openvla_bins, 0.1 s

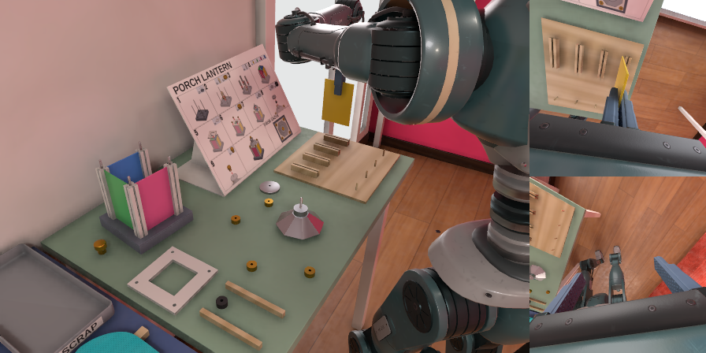R 580 -313 885, 0 83 55, 99 -8 12, 110. L 209 -244 1149, 0 83 56, 54 -47 70, 2. Base. Camera 614, 0 -83 -55

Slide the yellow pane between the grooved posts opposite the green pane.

128 128 128 128 128 128 255 123 125 117 128 128 128 0 128 128 128
